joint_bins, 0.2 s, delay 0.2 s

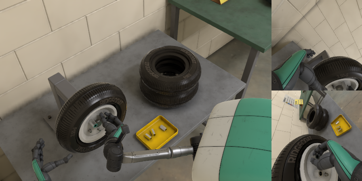R joints 41 2 -53 88 137 103 15, 587 -73 303, 99 -16 0, -13 -81 -57, 7, tips 23 35 124, 25 59 126, 5 55 124, -10 41 58, -21 41 52. L joints 29 13 -3 73 96 -43 10, 647 126 274, 19 -98 -1, -98 -19 1, 96, tips 15 21 118, 21 -115 119, 4 -115 120, -13 -116 117, -28 -113 96. Torso joints 268. Base. Camera 25 358 1208, 45 -50 -74, -77 -64 -4

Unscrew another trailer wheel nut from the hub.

136 139 99 113 99 129 73 0 127 127 128 128 127 127 128 128 128 128 129 128 128 128 128 128 128 128 128 128 128 128 255 128 128 128 128 128 128 128 128 128 128 128 128 128 128 128 128 128 128 128
